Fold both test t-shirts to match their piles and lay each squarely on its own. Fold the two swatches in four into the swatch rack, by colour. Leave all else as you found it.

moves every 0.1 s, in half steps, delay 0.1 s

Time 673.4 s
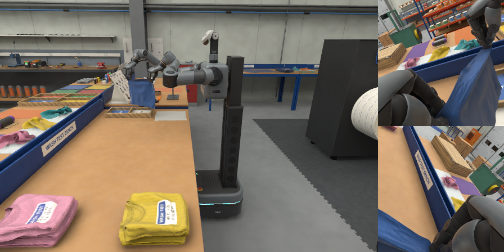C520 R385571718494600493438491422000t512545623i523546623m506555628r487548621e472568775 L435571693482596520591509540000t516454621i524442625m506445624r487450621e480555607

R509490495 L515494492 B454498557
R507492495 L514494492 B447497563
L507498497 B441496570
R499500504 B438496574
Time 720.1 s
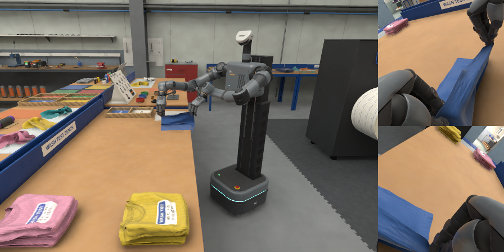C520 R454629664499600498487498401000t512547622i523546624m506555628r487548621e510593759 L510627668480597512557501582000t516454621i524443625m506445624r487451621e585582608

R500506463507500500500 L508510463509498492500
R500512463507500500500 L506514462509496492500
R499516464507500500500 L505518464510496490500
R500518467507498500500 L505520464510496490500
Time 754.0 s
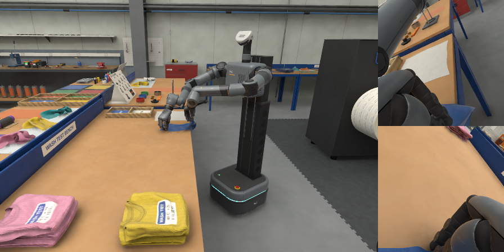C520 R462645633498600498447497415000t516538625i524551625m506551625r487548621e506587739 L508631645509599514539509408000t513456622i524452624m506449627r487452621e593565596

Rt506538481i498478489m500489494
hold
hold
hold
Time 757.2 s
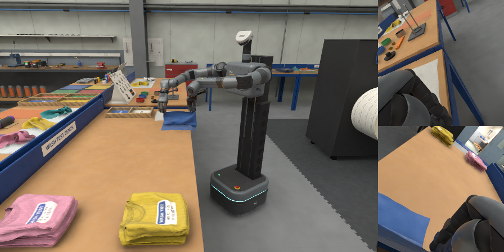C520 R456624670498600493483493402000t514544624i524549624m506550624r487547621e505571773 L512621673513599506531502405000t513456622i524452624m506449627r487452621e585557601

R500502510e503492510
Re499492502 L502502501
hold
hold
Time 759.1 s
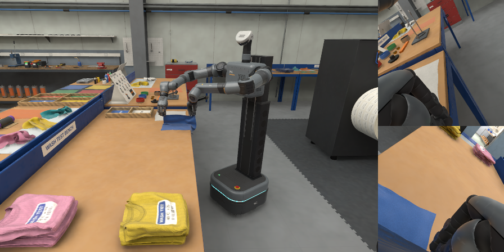C520 R456630665499600500483500401000t514544624i524549624m506550624r487547621e503573767 L512629668509598517531513406000t513456622i524453624m506448627r487452621e588564599

R503512470510500500500 L504514465515502504500
R502512471510500500500 L502516467515502504500
R500514470511500498500 L501518466515502504500
R501516468510500497500 L501518468515502504500
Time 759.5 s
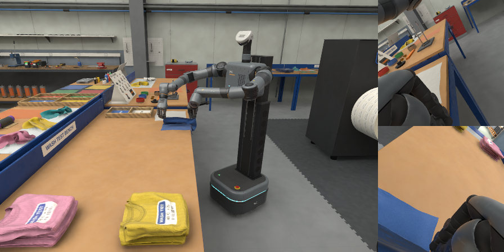C520 R457633659500600508483508402000t514544624i524549624m506550624r487547621e502574758 L513632661506596528529525407000t513456622i524453624m506448627r487452621e594571597

R500516467508500499500 L501518468514502505500
R500518470510500500500 L502518471514502505500
R502516471510500500500 L503520470515504504500e506522505
R502518474511500498500 L503522470515502504500
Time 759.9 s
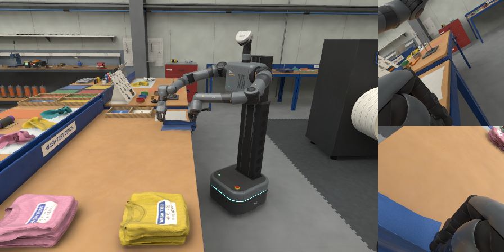C520 R457636652502599515483515403000t514544624i524549625m506550624r487547621e501575747 L513636655503593538526536410000t513456622i523453624m506448627r487452621e597577597

R500518473511500498500 L502522471515500504500
R500520473510500500500 L502524474513500502500
R501522476510498500500 L501522476512500504500
R502516481508498499500 L502520481510500503500
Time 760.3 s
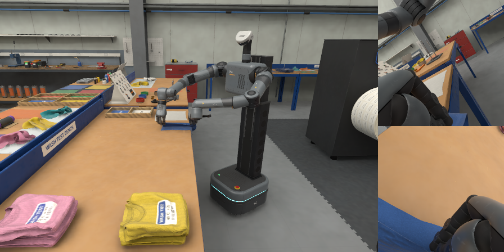C520 R457641647503597523483523404000t514544623i524549625m506550624r487547621e502576736 L513641649501588547525546414000t513456622i523453624m506448627r487452621e598583598

R501512488506500499500 L502514487509500502500
R499506494 L502508494
hold
hold
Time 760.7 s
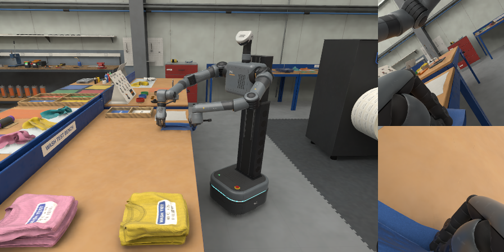C520 R457643644504596526484527405000t514544623i524549625m506550624r487547621e504576730 L513643646500586552524550417000t513456622i523453624m506448627r487452621e599586600

L500500500
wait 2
R501500498t507532483 Lt508472485
Rt506525488i499485493m500493496r500501500 L500498497t507478490i499512494m500511494r500499500
R501500496t503506497i500499498m500502499r499507501 L501498496t505495498i500499499m500498499r499492500
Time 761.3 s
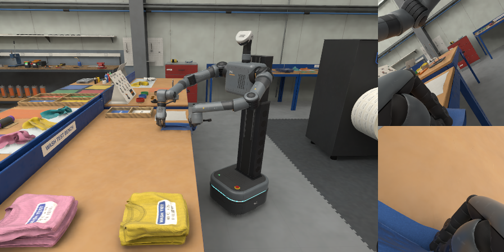C520 R457643644503596526484527405000t514544623i524549625m506550624r487547621e504576730 L513643646500586552524550417000t513456622i523453624m506448627r487452621e598586600

R500498493t502499500i500502500m500502500r500505500 L502496494t504502501i500495501m500499498r500495500
R502496491t502491500i501507499m500508500r499508500 L503494492t504509502i501492500m500493499r499492500
R500494493t503494501i500504500m500503500r500503500 L504494491t504507502i501493500m500499497r500497500
R500494493t503490500i501509500m500507500r499507500 L504494491t504511500i501490499m500494498r499493500
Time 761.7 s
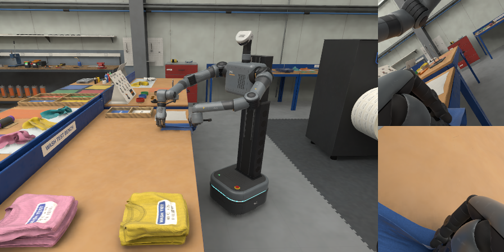C520 R457643643503596526484527405000t515540624i524554625m506554625r487553621e504576728 L513643645500586552524550417000t515460623i524446625m506444626r487446621e599586600

R500494493t501496500i500504500m500503500r500503500 L506492489t501503500i500496501m500499500r500498500
R500490493494502501500t499493500i501507500m500507500r499508500 L507490488t499506500i501494501m500494501r499493500
R499486494489502502500t499498500i500502500m500502500r500503500 L507490488t499503500i500497500
R498482496488502503500t499494500i501507500m500507500r499508500 L510488487t499508500i501492500m500491500r499491500
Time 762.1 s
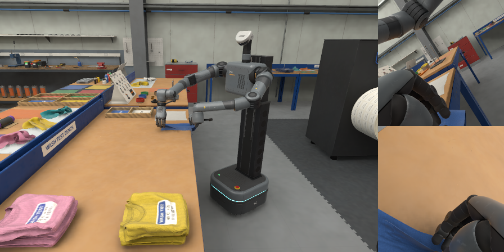C520 R457641641503597525483525405012t517532624i525561624m506560624r486560621e504576728 L515641642500586552524550417011t518467624i525439625m506440625r486440621e600585598

R496478495488504503500t500498500i500502500m500502500r500502500 L514486485t500501500i500499500m500499500r500498500
R495474494487504500500t500493500i501507500m500507500r499507500e493492522 L517486480t500505500i500495500m500495500r500495500e515486486
R495474494487502500500t500498500i500502500m500502500r500502500 L517486480t500502500i500499500m500498500r500498500
R495476496489502502500t500493500i501506500m500507500r499507500 L516488482t500507500i501493500m500493500r499493500
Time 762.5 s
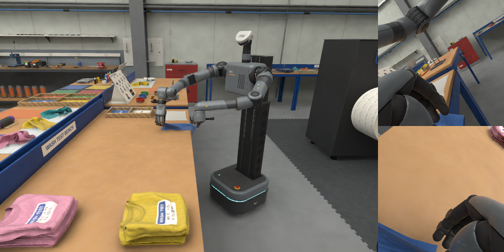C520 R457637640502599516481516403022t517528624i525566624m506566624r486566621e503575733 L517638639500586552524550417022t517472624i525434625m506434625r486434621e603583596

R497484498493500502500t500494500i501505500m500506500r499506500 L512492487t500506500i501494500m500494500
R497490500496500502500 L506494495
R501496498 L501498498r500498500
Ri500501500
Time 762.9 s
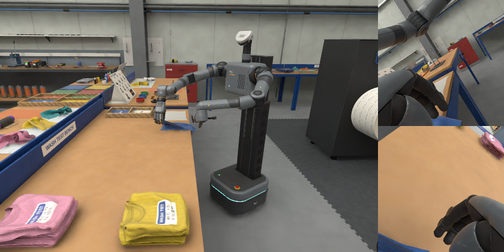C520 R456633639501600510480510403036t517521624i526573624m506573624r485574621e502574735 L520636636500586552524550417036t517479624i526427625m506427625r485427621e606582594

hold
hold
R500500500 L504500498502494501500t500501500
R500502500 L508500496503488502500i500499500m500499500r500499500
L513500492505480504500
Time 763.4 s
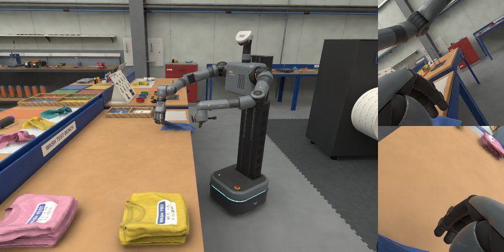C520 R456633639501600510480510403038t517520624i526574624m506574624r485574621e502574735 L520636636499585552525551418037t517480624i526426625m506426625r485426621e607582594

R501502498 L514500491508474503500t500502500i500499500m500499500r500499500
R500502500 L516502492508470503500i500499500r500499500
R500504500 L515502494508470503500i500499500m500499500r500499500
L514504495508470503500i500499500
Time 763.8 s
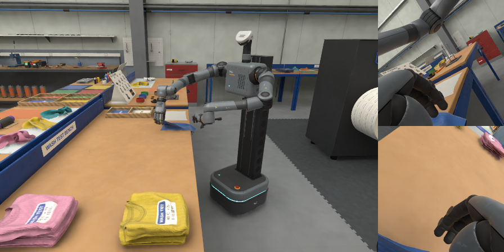C520 R456634639501600510480510403038t517520624i526574624m506574624r485574621e502575735 L522636634487583554538555426040t517482624i526425625m506425625r485425621e618583591

R500504500 L510504497508472503500t500501500i500499500m500498500r500498500e556514499
R500504500 L508506499508472503500i500499500
R502506501 L507506500508470503500t500502500i500498500
R502504501 L506506499508470503500e550516507
